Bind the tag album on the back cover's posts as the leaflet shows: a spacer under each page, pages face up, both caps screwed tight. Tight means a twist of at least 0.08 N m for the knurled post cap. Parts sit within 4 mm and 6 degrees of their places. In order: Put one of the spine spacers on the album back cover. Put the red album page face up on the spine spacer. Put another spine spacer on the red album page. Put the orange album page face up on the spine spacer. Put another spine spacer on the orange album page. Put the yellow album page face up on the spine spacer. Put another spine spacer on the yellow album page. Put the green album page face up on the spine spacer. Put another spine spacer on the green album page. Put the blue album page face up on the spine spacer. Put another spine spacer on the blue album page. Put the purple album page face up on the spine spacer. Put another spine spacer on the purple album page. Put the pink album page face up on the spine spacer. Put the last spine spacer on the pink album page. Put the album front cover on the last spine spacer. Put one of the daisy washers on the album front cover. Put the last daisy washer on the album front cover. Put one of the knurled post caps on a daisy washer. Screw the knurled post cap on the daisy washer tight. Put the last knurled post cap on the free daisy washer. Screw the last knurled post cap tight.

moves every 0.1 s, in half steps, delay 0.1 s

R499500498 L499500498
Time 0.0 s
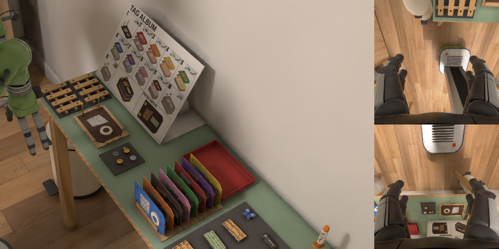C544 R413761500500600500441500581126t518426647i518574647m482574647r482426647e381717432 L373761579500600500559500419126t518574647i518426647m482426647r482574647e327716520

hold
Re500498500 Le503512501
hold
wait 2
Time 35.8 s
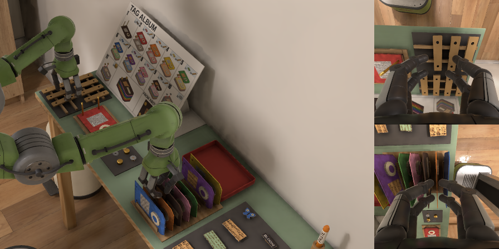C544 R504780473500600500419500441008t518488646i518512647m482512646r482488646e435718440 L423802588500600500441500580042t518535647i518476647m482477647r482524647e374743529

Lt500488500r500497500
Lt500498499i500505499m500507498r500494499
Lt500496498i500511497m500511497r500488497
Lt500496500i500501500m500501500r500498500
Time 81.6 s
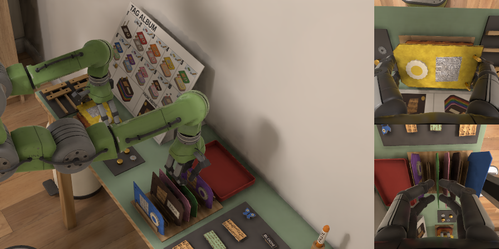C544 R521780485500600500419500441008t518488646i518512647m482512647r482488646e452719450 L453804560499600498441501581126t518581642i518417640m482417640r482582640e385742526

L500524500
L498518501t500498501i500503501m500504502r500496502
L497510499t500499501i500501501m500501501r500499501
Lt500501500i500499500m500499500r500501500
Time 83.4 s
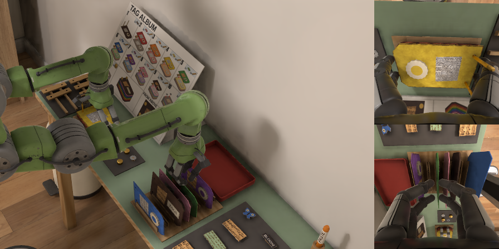C544 R521780485500600500419500441008t518488646i518512647m482512647r482488646e452719450 L453807561499600498441501581126t518588638i518412638m482412638r482588638e385742526

L497476499
L498456501
L501438502t500497502i500502501m500502501r500498501
L498432513t500491505i500508505m500508505r500493505
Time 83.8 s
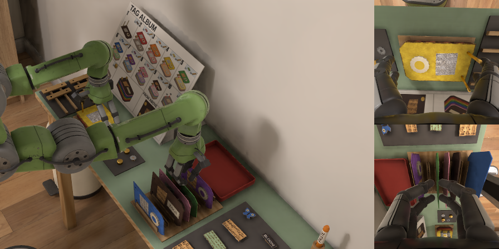C544 R521780485500600500419500441008t518488646i518512647m482512647r482488646e452719450 L453797561500600498441501581126t518587639i518413638m482413638r482587638e385741526

L492436528t500487508i500512508m500513508r500488508
L489456545t500489507i500511507r500489507
L487482559t500492504i500512505m500511505r500487505
L488496567t500493501i500513502m500512502r500487502
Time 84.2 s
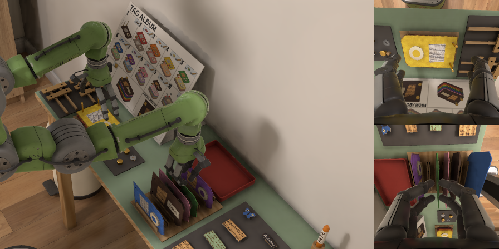C544 R521780485500600500419500441008t518488646i518512647m482512647r482488646e452719450 L451789570500600498441502581126t518574646i518425646m482425646r482575646e387738530

L487500565t500494500i500511501m500510501r500489501
L485498566502500499500t500495500i500511500m500512500r500489500
L484498564t500496500i500512500m500512500r500488500
L486496563504500499500t500493500i500511500m500512500r500489500
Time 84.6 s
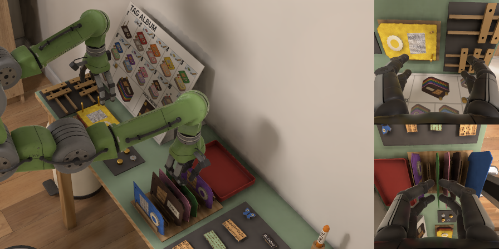C544 R521780485500600500419500441008t518488646i518512647m482512647r482488646e452719450 L449789585500600498441502581111t518567647i518440647m482440647r482560647e390736537

L484498564t500490500i500511500m500512500r500488500
L485502559t500490500i500512500m500512500r500488500
L488506554503500501500t500491500i500512500m500512500r500488500
L491516543t500491500i500512500m500512500r500488500
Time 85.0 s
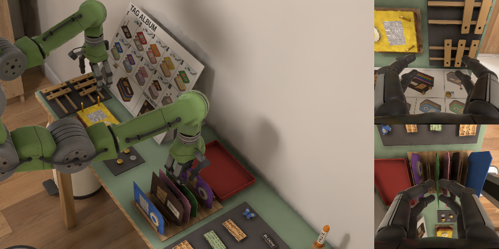C544 R521780485500600500419500441008t518488646i518512647m482512647r482488646e452719450 L445791599499600499441501581082t518554647i518456647m482456647r482544647e392734544

L491526532t500491500i500512500m500512500r500488500
L491536519t500491500i500512500m500512500r500488500
L495540510t500490500i500512500m500512500r500488500
L497536503t500490500i500512500m500512500r500488500
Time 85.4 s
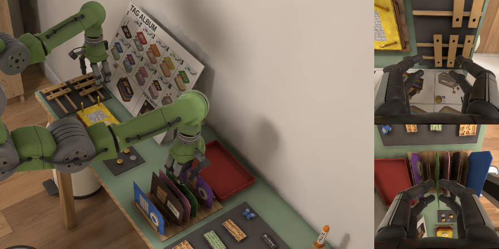C544 R521780485500600500419500441008t518488646i518512647m482512647r482488646e452719450 L444799604499600499441500581057t518542647i518469647m482469647r482530647e392733547

L497528499t500489500i500512500m500512500r500488500
L497516499t500488500i500505500m500505500r500495500
L499506498t500488500i500505500m500505500r500495500
L499500498502500499500t500487500i500503500
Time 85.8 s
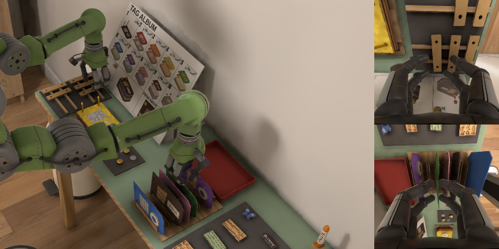C544 R521780485500600500419500441008t518488646i518512647m482512647r482488646e452719450 L444803604499600499441500581034t518528647i518478647m482478647r482522647e392734547

Lt500498499i500505499m500505499r500495499
Lt500496498i500511497m500511497r500489497
Lt500496500i500502500m500502500r500498500
Lt500496501
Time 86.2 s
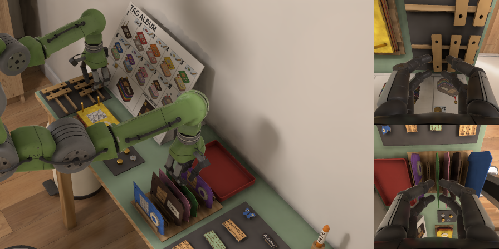C544 R521780485500600500419500441008t518488646i518512647m482512647r482488646e452719450 L444803604499600500441500581021t518523646i518485645m482485645r482514645e392734547

Lt500497501
Lt500499500i500501500m500501500r500499500
Lt500498500i500499500m500499500r500501500
Lt500498500
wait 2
R497508497 L497504499499496498500t500502500i500498500m500498500r500503500
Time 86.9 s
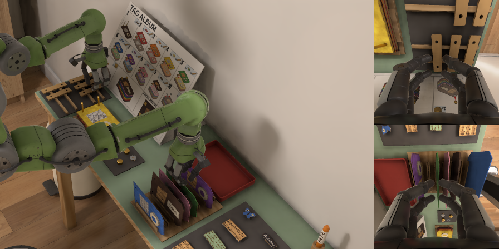C544 R521780485500600500419500441008t518488646i518512647m482512647r482488646e452719450 L444803604499600500441500581021t518518647i518482647m482482646r482518646e392734547

R492520496 L497508499499492498500
R492524496 L497512497500492500500r500502500
R493524498 L497512497502492499500
R497522497502500499500 L499512498
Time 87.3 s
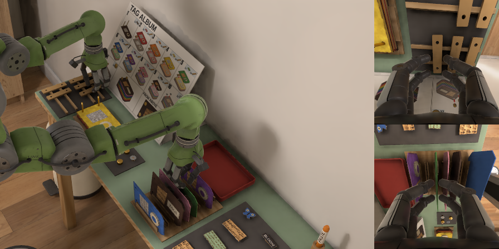C544 R520785485500600499419500441008t518488646i518512647m482512647r482488646e451721449 L444805604500600500436500577024t518520647i518480647m482480646r482520647e392734547

R497518499 L501510497
R497510499 L503508495
L502506493
L500504494
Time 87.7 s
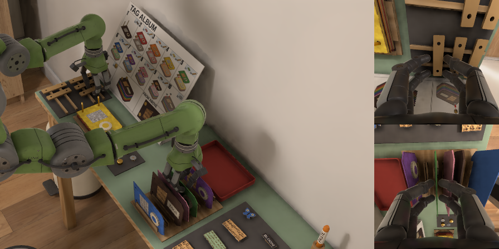C544 R520788485500600500419500441007t518488646i518511647m482511647r482488646e451722449 L445807603500600500436500577024t518520647i518480647m482480646r482520647e392734547

L499500496
Ri500501500m500501500
Rt500502500i500498500m500498500r500502500 Lt500497500i500503500m500502500r500497500
Rt500505500i500496500m500496500r500504500 Lt500495500i500505500m500505500r500495500
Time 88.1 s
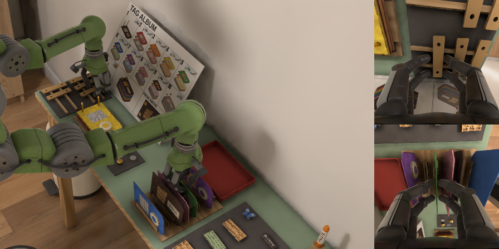C544 R520788485500600500419500441007t518489646i518511646m482511646r482488646e451722449 L445808603500600500436500577024t518520647i518480647m482480646r482520647e392734546

Rm500496500 Lt500495500
Rt500505500i500496500m500495500r500505500 Lt500495500i500505500m500505500r500495500
Rt500499500i500498500r500505500 Lt500497499i500504499m500504499r500496499
Rt500503498i500496498m500496498r500504498 Lt500492496i500512495m500511495r500489495
